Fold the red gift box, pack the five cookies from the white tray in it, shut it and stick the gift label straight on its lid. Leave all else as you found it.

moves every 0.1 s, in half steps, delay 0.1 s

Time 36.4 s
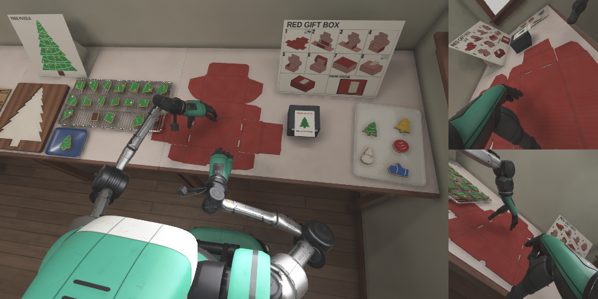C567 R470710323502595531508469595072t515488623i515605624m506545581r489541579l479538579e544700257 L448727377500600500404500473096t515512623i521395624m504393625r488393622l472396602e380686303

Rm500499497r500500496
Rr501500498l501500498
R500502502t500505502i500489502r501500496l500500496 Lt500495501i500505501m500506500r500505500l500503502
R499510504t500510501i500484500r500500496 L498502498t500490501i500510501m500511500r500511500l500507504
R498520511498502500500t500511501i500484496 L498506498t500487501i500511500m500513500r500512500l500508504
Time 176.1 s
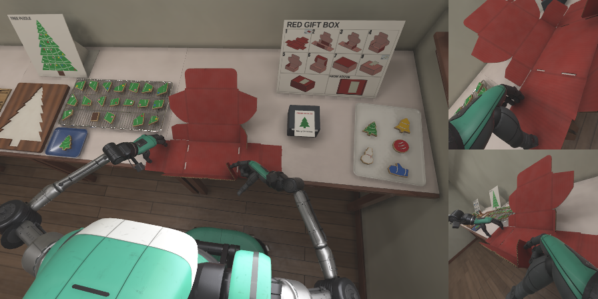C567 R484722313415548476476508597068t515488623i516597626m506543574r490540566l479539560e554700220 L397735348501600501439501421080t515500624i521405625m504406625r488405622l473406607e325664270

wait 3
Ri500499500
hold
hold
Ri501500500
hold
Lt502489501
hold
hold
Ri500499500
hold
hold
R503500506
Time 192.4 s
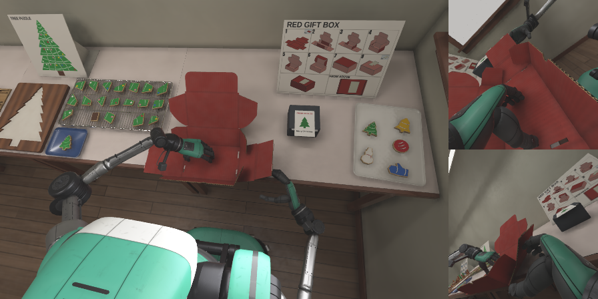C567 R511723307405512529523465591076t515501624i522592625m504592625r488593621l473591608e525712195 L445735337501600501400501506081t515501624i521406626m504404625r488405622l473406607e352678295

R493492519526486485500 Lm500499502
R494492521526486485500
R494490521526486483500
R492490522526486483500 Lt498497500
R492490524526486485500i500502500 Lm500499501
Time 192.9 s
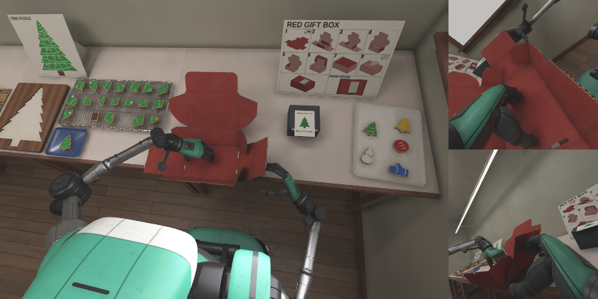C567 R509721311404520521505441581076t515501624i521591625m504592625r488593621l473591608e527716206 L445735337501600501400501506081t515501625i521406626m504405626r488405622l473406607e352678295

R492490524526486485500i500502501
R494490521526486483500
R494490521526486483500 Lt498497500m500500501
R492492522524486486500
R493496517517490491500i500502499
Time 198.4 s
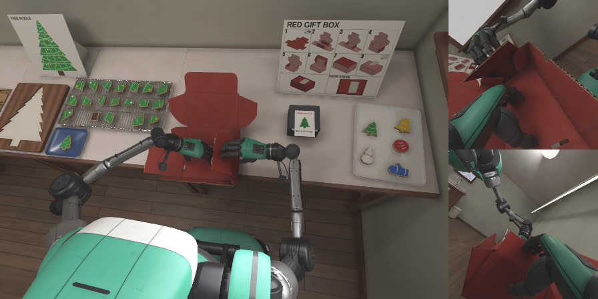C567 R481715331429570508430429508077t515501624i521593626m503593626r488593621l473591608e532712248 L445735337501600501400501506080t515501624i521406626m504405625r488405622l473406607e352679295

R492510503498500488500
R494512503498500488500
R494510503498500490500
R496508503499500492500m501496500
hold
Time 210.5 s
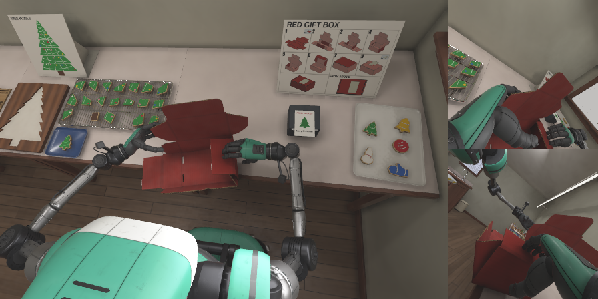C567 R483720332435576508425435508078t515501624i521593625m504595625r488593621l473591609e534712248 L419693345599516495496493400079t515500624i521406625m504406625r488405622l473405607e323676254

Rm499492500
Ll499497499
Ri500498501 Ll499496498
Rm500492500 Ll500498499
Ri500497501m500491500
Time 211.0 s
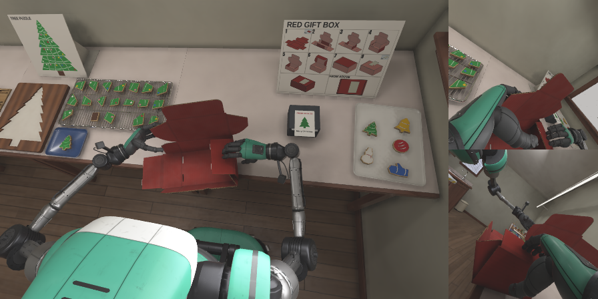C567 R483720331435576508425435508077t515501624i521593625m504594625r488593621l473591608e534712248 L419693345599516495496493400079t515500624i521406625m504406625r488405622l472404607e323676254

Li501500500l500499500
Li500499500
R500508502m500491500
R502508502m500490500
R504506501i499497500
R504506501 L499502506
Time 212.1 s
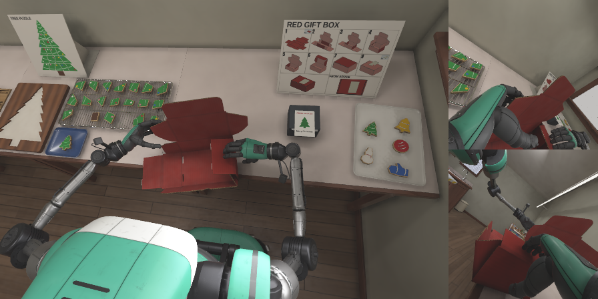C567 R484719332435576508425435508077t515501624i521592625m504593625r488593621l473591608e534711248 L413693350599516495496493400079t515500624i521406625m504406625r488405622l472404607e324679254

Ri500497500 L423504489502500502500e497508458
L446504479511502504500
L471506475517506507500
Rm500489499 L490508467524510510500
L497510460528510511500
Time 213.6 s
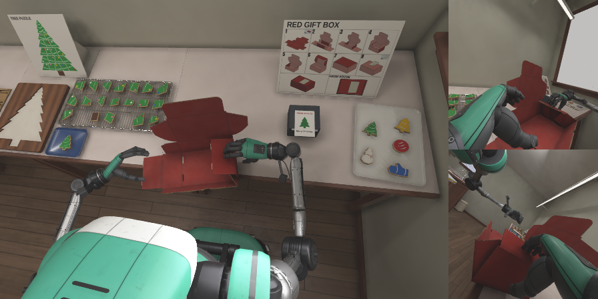C567 R484719332435576508425435508076t515501624i522592626m504592625r488593621l473592608e534711248 L401701319590544497473549417079t515500624i521406625m504406625r488405622l472404607e336696219

L524508439531512513500
Ri499498500 L524508441528510511500
L525506445528510511500
L524506451528510511500
Ri500499500 L525508459528510511500e523496470
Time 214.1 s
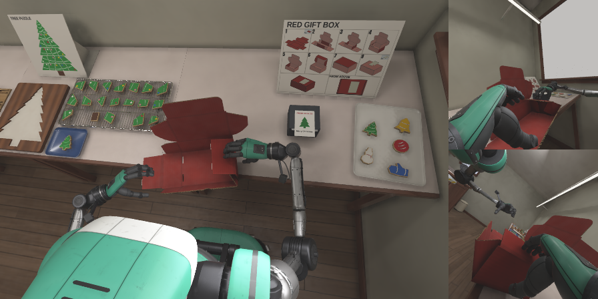C567 R484719332435576508425435508076t515501624i521592625m504592625r488593621l473592608e534711248 L407703301583555504459567438079t515500624i521406625m504406625r488405622l472404607e347697203

L528512463526508512500
Rm500490501 L532518462522508508500
L538524463515506505500
L545534466513506506500
R500508500 L551542469516506507500
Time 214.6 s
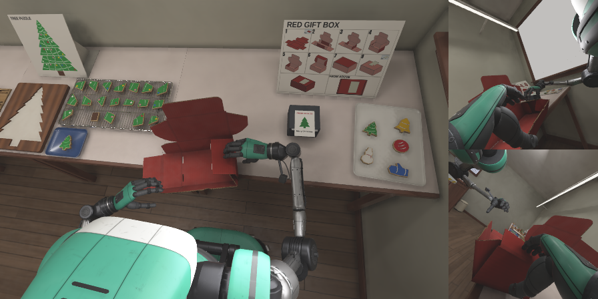C567 R484719332435576508425435508076t515501624i521592625m504592626r488593621l473592608e534711248 L415709291579560511450574456079t515500624i521406625m504406625r488405622l472404607e354696195

L554550472516506507500
Rm500490499 L558554474515504505500e520504488
L563558477513504506500
L567560478513504506500
L571558486516506507500e522520508
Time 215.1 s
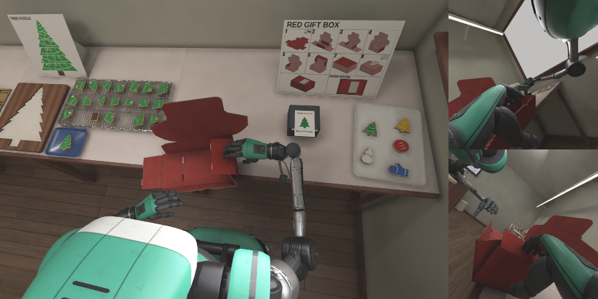C567 R484719332435576508425435508076t515501624i521592625m504592626r488593621l473592608e534711248 L431723284576563516444576469079t515500624i521406625m504406625r488405622l472404607e360698193

L570558492516506507500e513524518
L565552501515504505500
Ri499500500m501491499 L563548509513504506500
L563540513
L566534515502500502500
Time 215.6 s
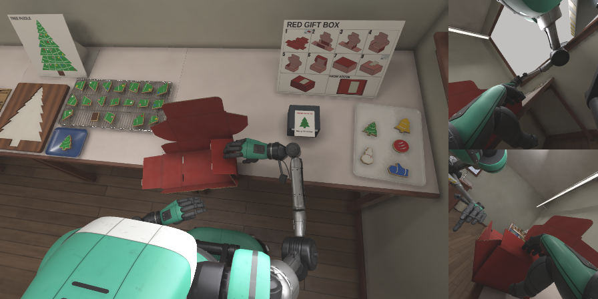C567 R484719332435576508425435508076t515501624i521592625m504592625r488593621l473592608e534711248 L449737283574564521439577482079t515500624i521406625m504406625r488405622l472404607e367706199

L568528519
L565520523e521532539
Ri501500500 L548512522
L530506519
L512500512500500500500
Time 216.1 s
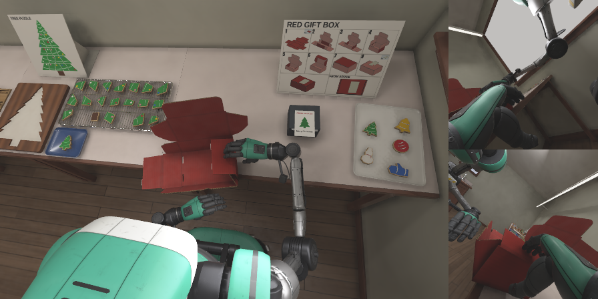C567 R484720332435576508425435508076t515501624i521592625m504592625r488593621l473592608e534711248 L464743288573564522438577482079t515500624i521406625m504406625r488405622l472404607e373714207

L503500504
Rm500491500
hold
hold
R500506500 L499500504
R500504500 L499500506
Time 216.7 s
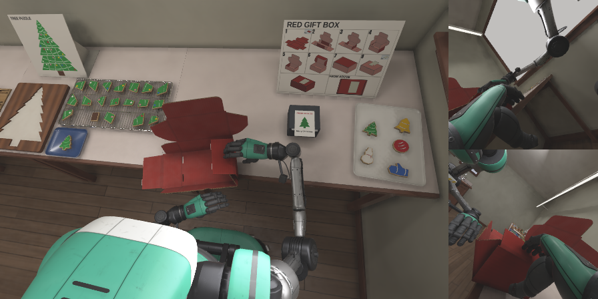C567 R484720332435576508425435508076t515501624i521592625m504592625r488593621l473592608e534711248 L465743289574564522438577482079t515500624i521406625m504406625r488405622l472404607e373714207

R502504500 L498498511
R502504500 L498494513
R502502500 L498490514
R502502500m500491501 L498490513
L498490513
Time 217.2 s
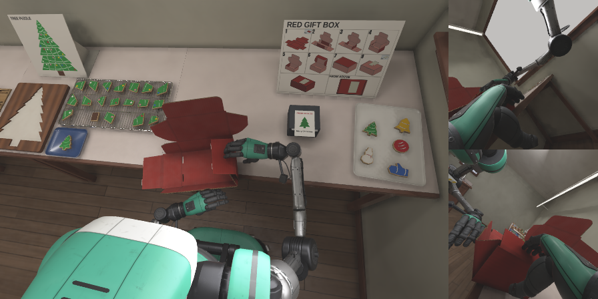C567 R485719332436576508424435508075t515501624i521592625m504591625r488593621l473592608e534711248 L465741292573564522438577482079t515500624i521406625m504406625r488405622l472404607e373715210

L498492514
Rm500493500 L500492514
L500490512
Rm500495499 L500488510
L499486508
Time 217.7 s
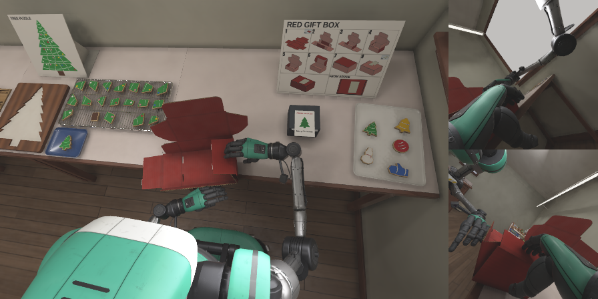C567 R485719332436576508424435508075t515501624i521592625m504590626r488593621l473592608e534711248 L465739295574564522438577482079t515500624i521406625m504406625r488405622l472404607e373716212

Rm500496499 L500486510
Rm500497500 L500486512
L500488512l500501500
Rm500498500 L500490510
L499492508
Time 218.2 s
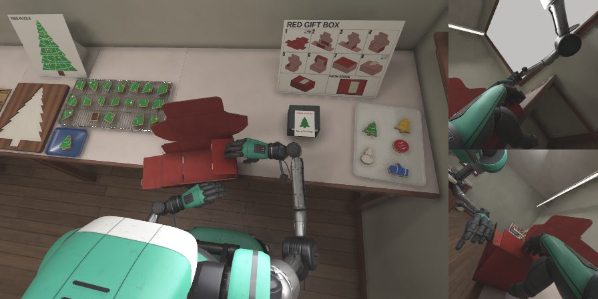C567 R485719332436576508424435508075t515501624i521592625m504590625r488593621l473592608e534711248 L465736298574564522438577482079t515500624i521406625m504406625r488405622l473405607e372717214

Rm500498500 L499494506l499498500
Rm500499500
hold
Rm500499500 Ll499500500
Rm500499500 Ll499501500
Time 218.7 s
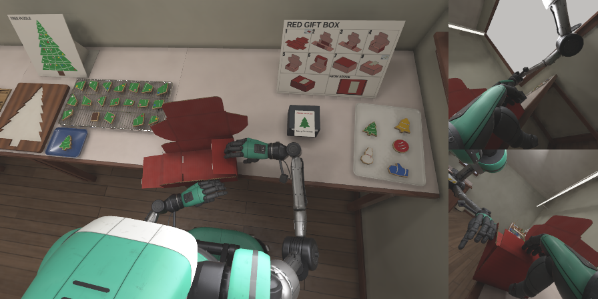C567 R485719332436576508424435509076t515501624i521592625m504591625r488593621l473592608e534711248 L465735299573564522438577482079t515500624i521406625m504406625r488405622l473406607e372717215

hold
Rm500500501
Rt500503500i500497500m500496500r500497500l500497501 Ll498498499
R496502499499498496500t500505500i500494500m500495500r500494500l500495501
R494502499499496492500t500505500l500494501 Ll499499500
R488502500500492488500t500505500i500494500m501495500r500494500l499498500 Ll500503501
R484502501499490484500t500505500i500494500m501495500l499501499 Ll500501501
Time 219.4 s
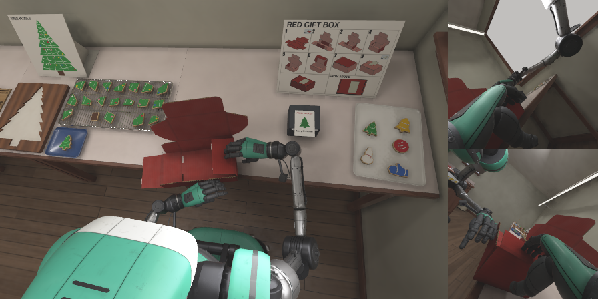C567 R484719332439579506421439507067t515507624i521588625m503589625r488586621l474583611e535710250 L465735299573564522438577482079t515500624i521406625m504406625r488405622l472405607e372717215

R482502501499488480500t500501500i500499500m501500500r500496500l499502498 Ll500503501
R480504501499490480500t500506500i500497500m500499500l499502498 Ll501504501
R480504501499490480500t500505500 Ll501505501
R480504501499488480500 Ll501500500
R482504503499488480500 Ll500497500
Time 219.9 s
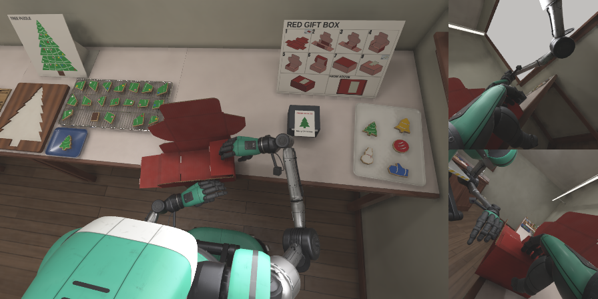C567 R480719332453588500412453499058t515513624i521584625m504587624r488583621l472584609e535707256 L465735299573564522438577482079t515500624i521406625m504406625r488405622l473410608e372717215

R482504503499490482500t500497500m500496501r500501500l500502500 Ll499496499
R484504501499492484500i500499501m500495501
R488502500500494488500m500495501 Ll499497499
hold
Ll500501500
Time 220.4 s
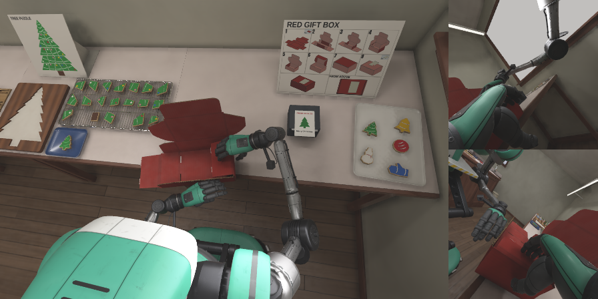C567 R478720333463593497408462493057t515511624i521583626m504583625r488583621l472586609e535704261 L464735299573564522438577482079t515500624i521406625m504406625r488405622l472405607e372717215

Ll500499500
hold
Rt500503500i500498500r500497500l500496500 Ll500499500
R498504498499500496500t500508500i500492500m500499500r500495500l500491500
R496506499500500490500t500504500i500499500r500495500l500495500
R496508499501500484500t500505500i500498500m500498500l500498500
R496508499500500478500
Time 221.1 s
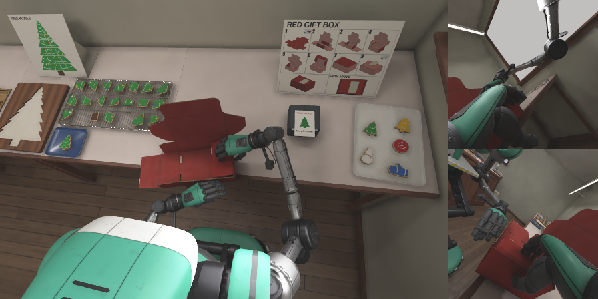C567 R477720333465594497406465493051t515516624i521580626m504582625r488579621l472579609e535704261 L464735299573564522438577482079t515500624i521406625m504406625r488405622l473405607e372717215

R496510499502500475500
R496510499502500475500t500505499i500495499m500495499r500498500l500498500
R496510499502500475500t500505499r500495500l500496500
R496510499502500475500m500495500l500495500
R496508499501500482500t500504499i500497500m501496500r500496500
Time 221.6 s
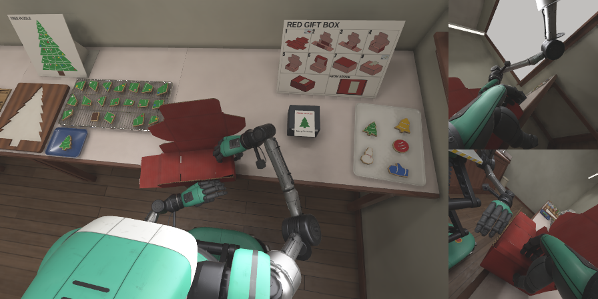C567 R477722332487599499401487493042t515521624i521577625m504578624r488575621l472577609e535701265 L464735299573564522438577482079t515500624i521406625m504406625r488405622l473405607e372717215

R498506500500500488500r500497500l500498500
R498506500
Rt500503500r499500500
Rt500504500i500498500m500498500l500498500
Rt500505500
R500504498500500498500
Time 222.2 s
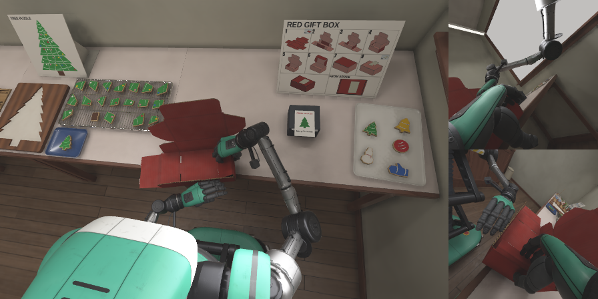C567 R477723332495600499400495493038t515522624i521574625m504576625r487572621l472573609e535701266 L465735299573564522438577482079t515500624i521406625m504406625r488405622l473405607e372717215

R504508499r501499500
R508514499499500496500
R512516500501502494500m500498500
R512516500501502494500i500498500m500497500
R514518500499500494500t500501500
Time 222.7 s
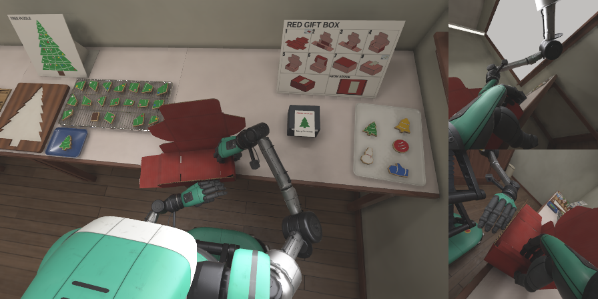C567 R478724332498600501400498494035t515525624i521574625m504575625r488572621l472572609e536700265 L464735299574564522438577482079t515500624i521406625m504406625r488405622l473405607e372717215

R512518500499500494500
hold
R506512499t501502500
Rm500499500
hold
hold
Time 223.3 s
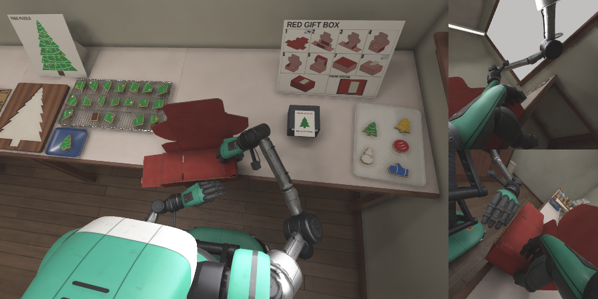C567 R480726332500600501400500494036t515524624i521574625m504575625r487572621l472572609e537700265 L464735299574564522438577482079t515500624i521406625m504406625r488405622l473405607e372717215

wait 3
Rr499499500
hold
hold
R502504500
hold
R502502500
hold
R500502500
hold
Rt501505499i500496500m500496500l500499500
Rl500497500
hold
Rt501506499
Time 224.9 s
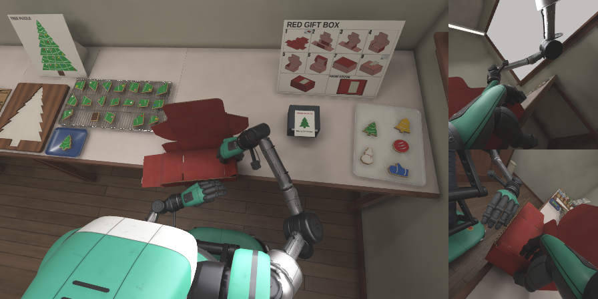C567 R480726333500600500400500494035t516524624i521573625m504574625r487571621l472570609e537700265 L464735299574564522438577482079t515500624i521406625m504406625r488405622l473405607e372717215

Rt501507499i500496500r501499500
Rt501509498i500496499
Rt501511498i500494499m500495500l501499500
Rt501512497i500493499m500495499r500499500
Rt501513497 Ll500499500
Rt501514497i500493499m500494499r500498500l500499500
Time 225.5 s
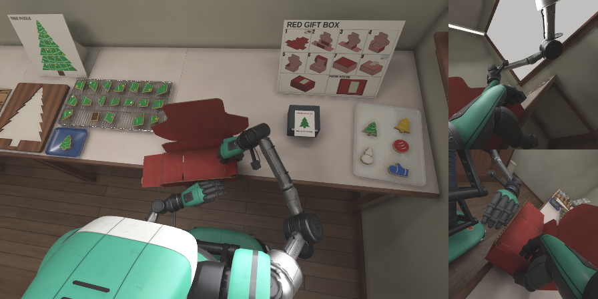C567 R480726333500600500400500494033t516525624i521572625m504573625r488571621l473569609e537700265 L464735299573564522438577482079t515500624i521406625m504406625r488405622l473405607e372717215

Rt502515496i500492498
Rt502516496m500494499
Rt502518495i500491498m500493498r500498500
hold
Rt502520494i500491498r500497499
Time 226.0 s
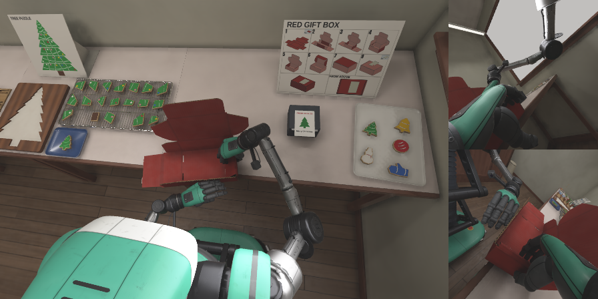C567 R480726333500600500400500494031t516525624i521571625m504572626r488570622l473568609e537700265 L465735299573564522438577482079t515500624i521406625m504406625r488405622l473406607e372717215

R502502500
Rt502521494i499489498m500492498
R502502500
Rt502522493i499488497m500491497l500499500
R504502499t502524492i500486497m500490497
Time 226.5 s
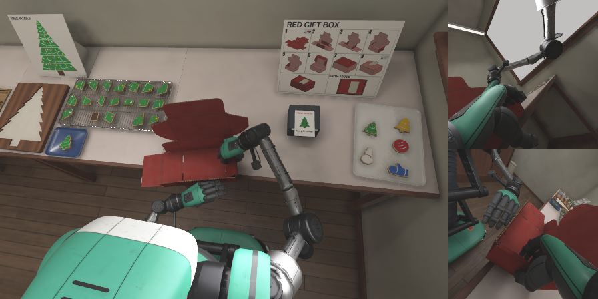C567 R480726332500600500400500494029t516527624i521571625m504572626r488569621l473568609e537700265 L464735299573564522438577482079t515500624i521406625m504406625r488405622l473406607e372717215

hold
Rt502525492i500485497r500497500
Rt502526491i499485496m500489497
Rt502527490i499484495
Rt503528489r500496499
hold
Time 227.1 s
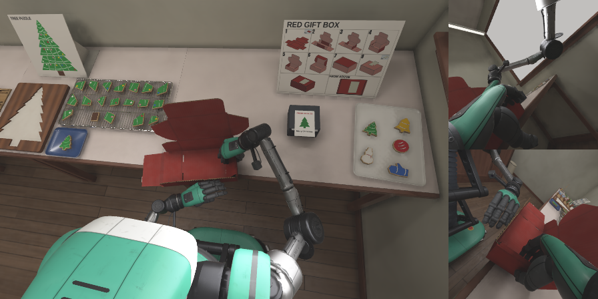C567 R481726332500600500400500494027t516528623i521570625m503571626r487568622l472567609e537700265 L464735299573564522438577482079t515500624i521406625m504406625r488405622l473406607e372717215

Rt503530488i500483495m501488496r501495499
hold
R500502500t503531488i500482495
Rt503532487i499481495
Rt503533486i499481494m500487495
Rt503534485i499480494r500495499
hold
Rt504536484i499479493m501487495r500494498
hold
Rt504537483i499478493m501486495
Rt504538482
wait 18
Rt501524492i500486496m500491497r500497499
Rt500504499i500498500m500498500r500499500
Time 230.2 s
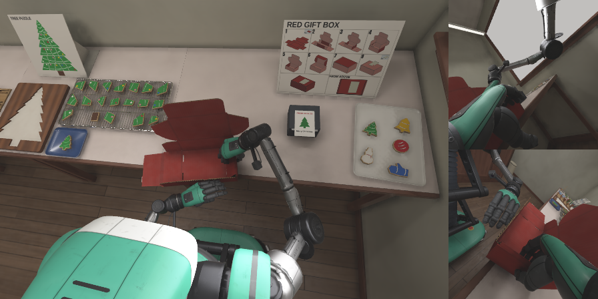C567 R481726332500600500400500494026t516529623i521569625m504570625r487567621l472567609e537700265 L464735299573564522438577482079t515500624i521406625m504406625r488405622l473406607e372717215

Rt500499500i500501500m500501500r500501500l500501500
Rt500499500i500501500m500502500r500502500l500502500
hold
hold
Ri500498500m501499500
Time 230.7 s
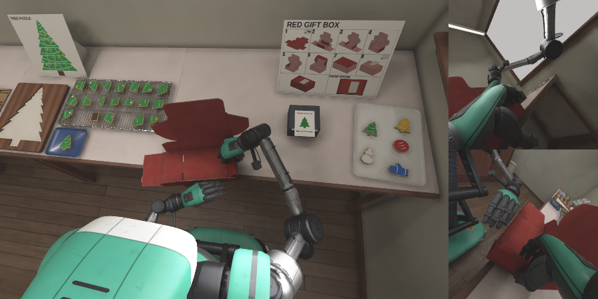C567 R481726332500600500400500494032t516525624i521572626m504572625r487570622l472569609e537700265 L464735299573564522438577482079t515500624i521406625m504406625r488405622l473406607e372717215

Rt500507499i500495499m501497499r500499500l500499500
Rt500513497i500492498m501496499r500498500
Rt501516496i500491498m500495499
Rt501514496m500496499r500498500
R500502500t501517495i500490498m500495499r500497499
R502502500t503530488i499483495m500491497r501495499
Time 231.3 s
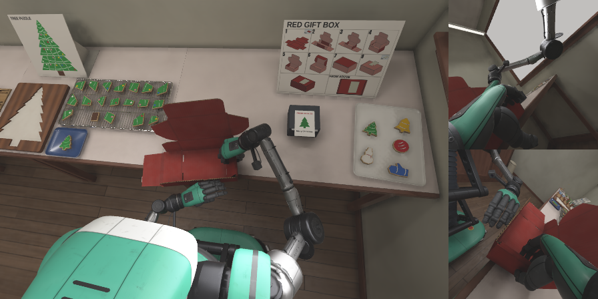C567 R481726332500600500400500494027t516528624i521570625m504571625r487569622l472568609e537700264 L465735299573564522438577482079t515500624i521406625m504406625r488405622l473406607e372717215

R504502499t504538482i499478493m500489496r501494498
R504502499t505538482i499478493
R506502501i500477492m501488496r500494498l500499500
R506502501i500476492m501487496
R506502501
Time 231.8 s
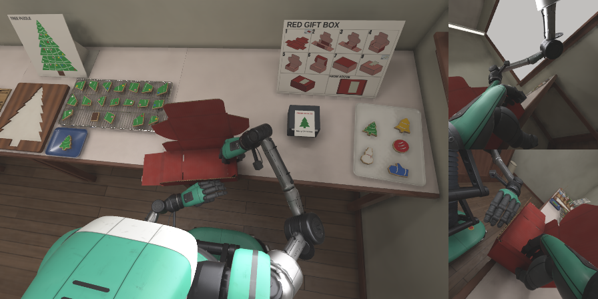C567 R482727332500600500400500494022t517532623i522569625m504570625r488567621l472567609e537700264 L464735299574564522438577482079t515500624i521406625m504406625r488405622l473406607e372717215

R504502499
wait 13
R502506500
R500508500
R500510500
R502512500
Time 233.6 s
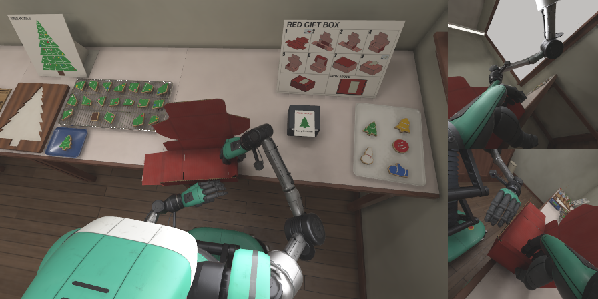C567 R482727332500600501400500494022t517532623i522569625m505569625r487567621l472567609e538700264 L464735299573564522438577482079t515500624i521406625m504406625r488405622l473406607e372717215

R502516502
R502518502
R500500502500500500500
hold
R500502502500500498500
hold
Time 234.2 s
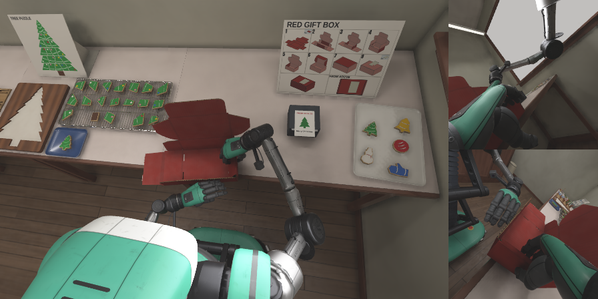C567 R482727333500600501400500493021t517532623i522568625m505569625r487566621l472567609e538700264 L465735299573564522438577482079t515500624i521406625m504406625r488405622l473406607e372717215

hold
hold
R502504500498502498500
R502508500t502535483m500488495r501495499
R500510500500500498500
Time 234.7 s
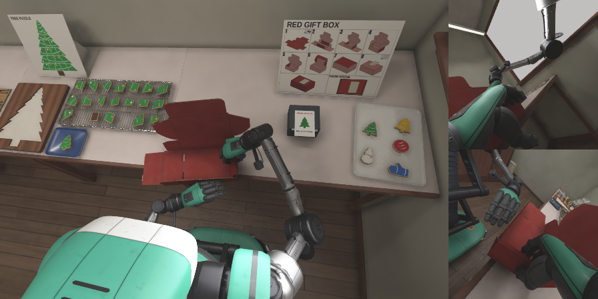C567 R482727333500600500400500494021t517532623i522568625m505569625r488566621l472567609e537700264 L464735299574564522438577482079t515500624i521406625m504406625r488405622l473406607e372717215

R500512500499500496500
R500512500499500494500
R498512500499500492500
R496512499501500492500
R496514499501500492500
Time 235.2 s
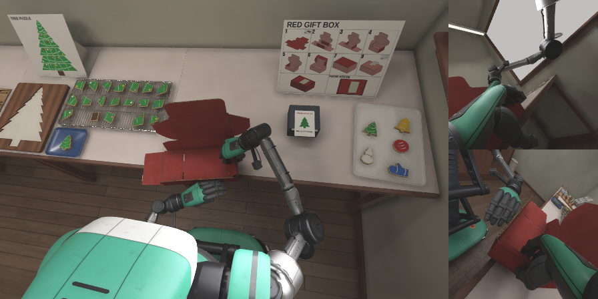C567 R482727333503600501400503494021t517532623i522568625m504568624r488565621l472567609e537700265 L464735299573564522438577482079t515500624i521406625m504406625r488405622l473406607e372717215

R496514499498500490500
R496514499498500490500
R496514499499500492500t503537482m500490497
hold
R498516500
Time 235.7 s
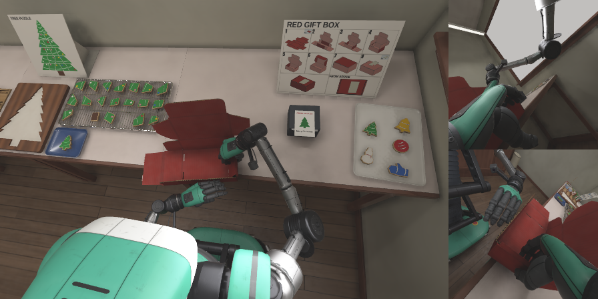C567 R482727332509600501401509494022t516530624i522566624m504567624r488564620l472567609e537699266 L465735299573564522438577482079t515500624i521406625m504406625r488405622l473406607e372717215

hold
Rt504539480i498480493r500497500
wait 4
R498508498498504500500t502521493i500490497m500495499r500498500
R499504496497506507500t500501500i500499500m500499500r500500501
R499502494495506509500t500499500i500501500m500501500r500501500l500501500
